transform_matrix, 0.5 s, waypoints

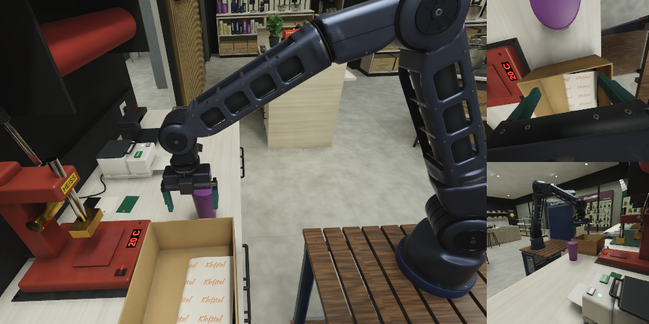R 193 625 1091, -1 1 -100, 4 -100 -1, 110. Camera -317 486 1586, 82 0 -57, -2 -100 -3
matrix: 0.999 0.036 -0.006 0.193 0.036 -0.999 0.008 0.625 -0.006 -0.009 -1.000 1.091; gripper: 0.110

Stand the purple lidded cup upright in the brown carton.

matrix: 0.999 0.036 0.002 0.280 0.036 -0.999 0.002 0.618 0.002 -0.002 -1.000 1.091
